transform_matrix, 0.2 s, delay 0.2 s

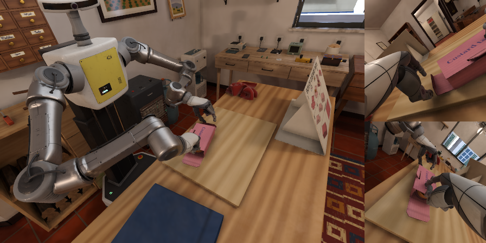R 614 -139 53, 3 17 -99, 17 97 17, 0, tips 27 85 102, 30 119 131, 5 44 70, -11 41 63. L 615 109 46, 44 1 -90, -90 -1 -44, 26, tips 14 -21 134, 16 -81 135, 6 -47 80, -11 -44 72. Base. Camera 824 -561 581, -38 70 -61, 90 42 -8
right matrix: -0.985 0.169 0.028 0.614 0.171 0.971 0.168 -0.139 0.002 0.170 -0.985 0.053; gripper: 0.000; thumb: 0.027 0.085 0.102; index: 0.030 0.119 0.131; middle: 0.005 0.044 0.070; ring: -0.011 0.041 0.063
left matrix: 0.010 -0.896 0.443 0.615 -1.000 -0.009 0.005 0.109 -0.001 -0.443 -0.896 0.046; gripper: 0.026; thumb: 0.014 -0.021 0.134; index: 0.016 -0.081 0.135; middle: 0.006 -0.047 0.080; ring: -0.011 -0.044 0.072
base: 0.000 0.000 0.000

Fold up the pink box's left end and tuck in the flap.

right matrix: -0.985 0.169 0.024 0.613 0.170 0.976 0.137 -0.140 0.000 0.139 -0.990 0.046; thumb: 0.028 0.085 0.102; index: 0.029 0.109 0.135; middle: 0.006 0.044 0.069
left matrix: 0.040 -0.881 0.472 0.612 -0.999 -0.035 0.019 0.101 0.000 -0.472 -0.882 0.045; index: 0.016 -0.080 0.135
